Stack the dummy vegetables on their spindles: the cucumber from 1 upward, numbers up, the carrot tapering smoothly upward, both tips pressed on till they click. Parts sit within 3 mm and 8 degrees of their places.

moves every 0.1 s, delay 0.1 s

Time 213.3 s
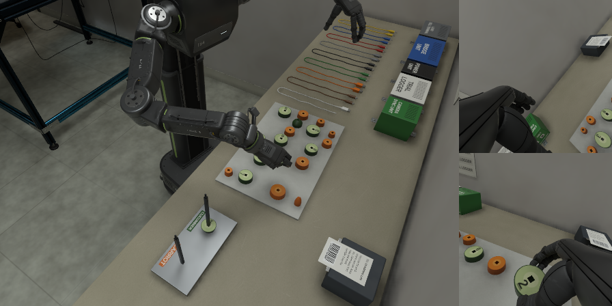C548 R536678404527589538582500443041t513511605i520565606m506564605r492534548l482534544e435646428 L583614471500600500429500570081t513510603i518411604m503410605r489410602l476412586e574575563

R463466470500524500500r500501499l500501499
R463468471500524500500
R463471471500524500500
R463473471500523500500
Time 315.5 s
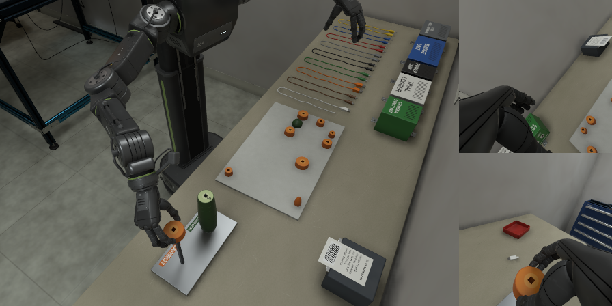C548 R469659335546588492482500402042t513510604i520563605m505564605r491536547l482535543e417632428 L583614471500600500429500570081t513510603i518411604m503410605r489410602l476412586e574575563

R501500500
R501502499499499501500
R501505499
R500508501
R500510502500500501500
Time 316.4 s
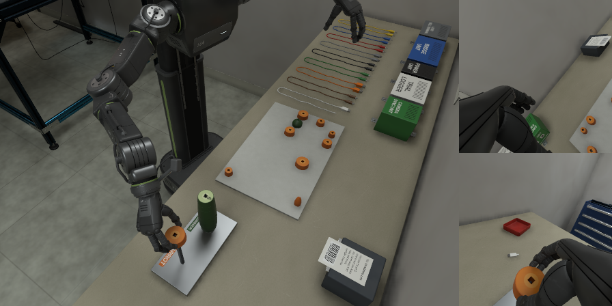C548 R469665334545589492483499401042t513509604i520563605m505564605r491536547l482535543e418634428 L583614471500600500429500570081t513510603i518411604m503410605r489410602l476412586e574575563

R500532502
R500541502
R500549502e507515502
R500552501
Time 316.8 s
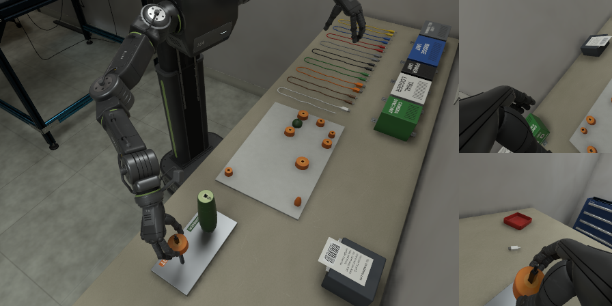C548 R469676334545589492483499401042t513509604i520563605m505564605r491536547l482535543e418637428 L583614471500600500429500570081t513510603i518411604m503410605r489410602l476412586e574575563

R500552501
R500546502
R500538502
R500528502
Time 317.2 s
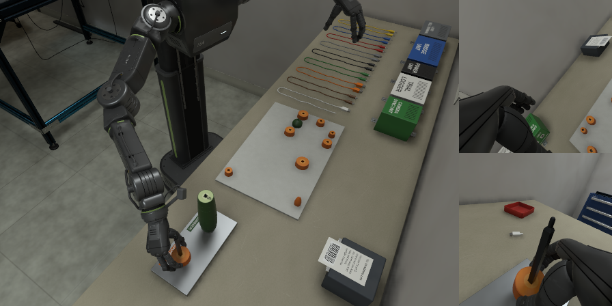C548 R469692334545589492483499401042t513509604i520563605m505564605r491536547l482535543e422642429 L583614471500600500429500570081t513510603i518411604m503410605r489410602l476412586e574575563

R500520502
hold
hold
hold
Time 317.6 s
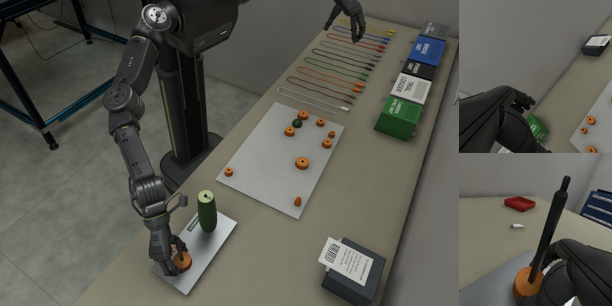C548 R469699334545589492483499401042t513509604i520563605m505564605r491536547l482535543e424646429 L583614470500600500429500570081t513510603i518411604m503410605r489410602l476412586e574575563

hold
R500499502
hold
Rt500512499i500496499m500495499
Rt500504500i500498500m500498500
Rt500499500i500501500m500501500
Rt500499500i500501500m500501500
Rt500498500i500502500m500502500
Rt500498500i500502500m500502500
Rt500495500i500507500m500507500r500500501l500500501
Rt500494500i500510500m500509500r500499504l501498502
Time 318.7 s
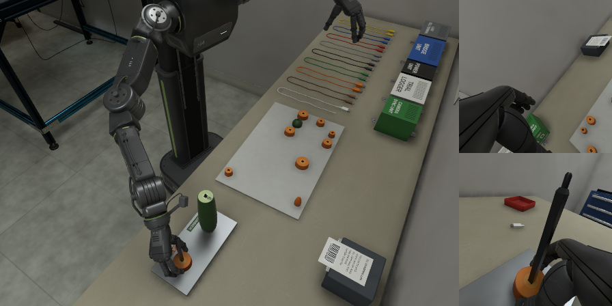C548 R469699334545589492483499401047t513506604i520565605m505566605r491536547l482535543e425646429 L583614470500600500429500570081t513510603i518411604m503410605r489410602l476412586e574575563

Rt500497500r500499503l500499504
Ri500505500m500504500r500499505l500499503
R500497502r500499504
R500489502r500499504l500500501
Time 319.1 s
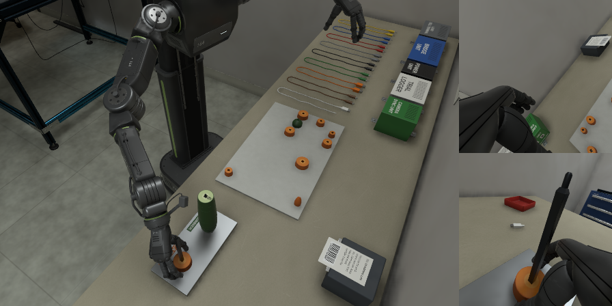C548 R469699334545589492483499401060t513502604i520575605m505575605r491534551l482533546e425646429 L583614471500600500429500570081t513510603i518411604m503410605r489410602l476412586e574575563

R500479501r500500502l501500501
R500464501l501500501
R500450502r500500501l501500501
R499437502l500500501
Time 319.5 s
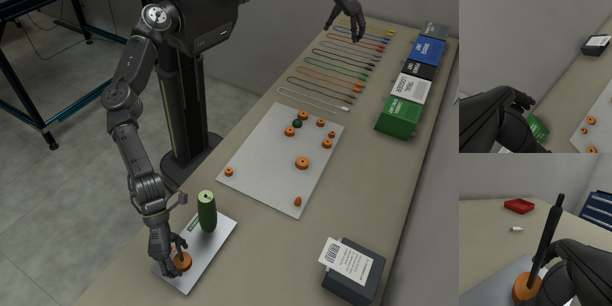C548 R469694334545589492483499401061t513502604i520576605m505576605r491534555l482533548e423644429 L583614470500600500429500570081t513510603i518411604m503410605r489410602l476412586e574575563

R499430503l500500501
R500425502l500500501e494473496
R501424503l500500501e498472495
R507429509500498500500
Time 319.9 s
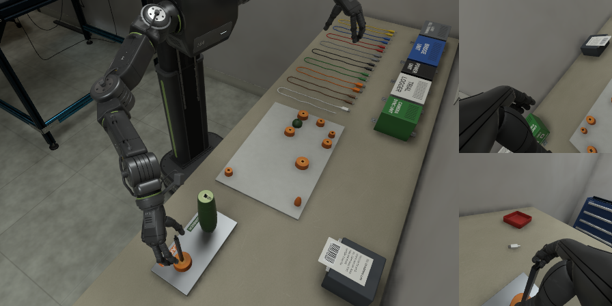C548 R469673334544589491483499402061t513502604i520576605m505576605r491534556l482533549e419637428 L583614471500600500429500570081t513510603i518411604m503410605r489410602l476412586e574575563

R515437517500496500500
R528457529500492500500
R540476540500488500500l501500501
R549490548501485499500
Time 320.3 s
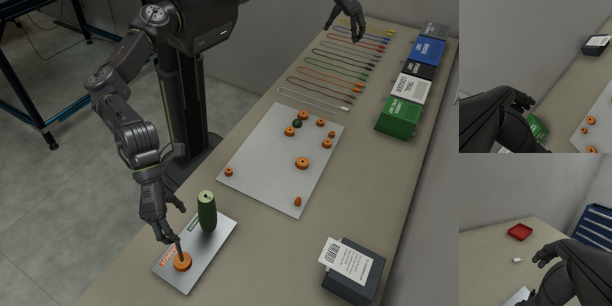C548 R474653338545589493486499401061t513502604i520576605m505576605r491534556l482533549e417630428 L583614471500600500429500570081t513510603i518411604m503410605r489410602l476412586e574575563

R553497552501482499500
R555501554501480499500
R556504554501479500500
R556507554501477500500e511506498
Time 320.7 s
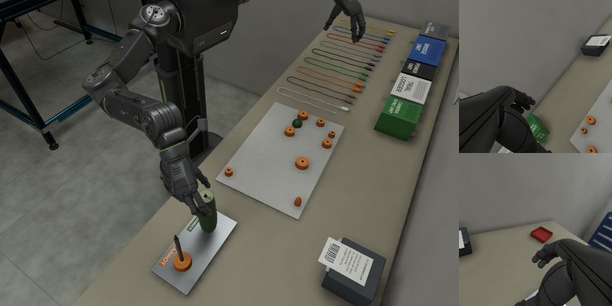C548 R490651353545589501504499400061t513502604i520576605m505576605r491534556l482533550e416631428 L583614471500600500429500570081t513510603i518411604m503410605r489410602l476412586e574575563

R555510553501476499500e515508497
R555513552501475499500e518509497
R555516552501475499500e521511497
R555518552501475499500
